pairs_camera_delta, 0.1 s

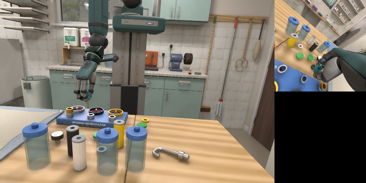R -195 20 636, -5 96 27, -31 24 -92, 18, tips 14 30 124, 22 63 125, 4 62 125. Base. Camera 325, 5 -96 -26

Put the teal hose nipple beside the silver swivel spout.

position x=+52 y=+10 z=-15 rotation rx=+0.3 ry=-5.8 rz=-1.6 grip=-14 thumb thumb_x=+3 thumb_y=+25 thumb_z=-9 index index_x=-2 index_y=-17 index_z=-6 middle middle_x=+0 middle_y=-7 middle_z=-3 | base forward=+0 left=+0 turn_left=+0.0
